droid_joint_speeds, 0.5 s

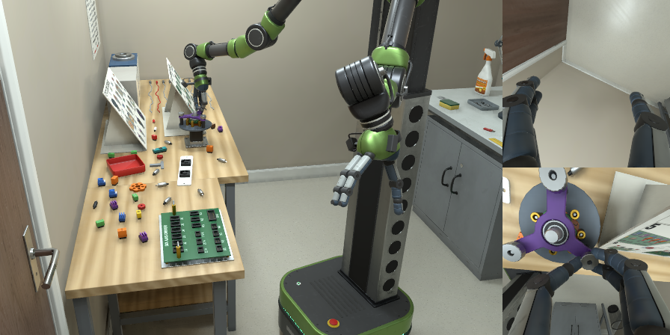R joints 56 32 46 21 -108 35, 394 -630 949, 1 -7 -100, 0 -100 7, 8, tips 0 -12 144, 12 15 146, -12 12 146. L joints 41 37 76 -30 -114 -46, 531 685 1182, 33 34 -88, -94 6 -33, 126, tips 0 75 145, 12 -74 147, -12 -74 147. Torso joints 840. Base. Camera 1101 1328 1654, -40 -81 -43, -90 44 1

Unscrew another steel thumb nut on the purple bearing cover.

[-0.07, 0.07, -0.12, -0.47, -0.11, -0.81, 1.00, 0.000, 0.000, 0.000, 0.000, 0.000, 0.000, 0.000, 0.000, 0.000, 0.00, 0.00, 0.00, 0.00, 0.00, 0.00, 0.00, 0.000, 0.000, 0.000, 0.000, 0.000, 0.000, 0.000, 0.000, 0.000, 0.000, 0.000, 0.000, 0.000]
